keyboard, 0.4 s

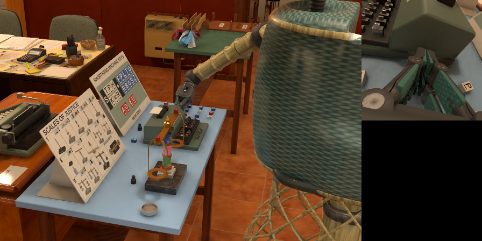R 6 956 2137, -34 48 -81, -92 0 39, 1. Base. Camera 997, 1 42 91, 100 -3 0

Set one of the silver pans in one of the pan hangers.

> d1 r15 q1 x1
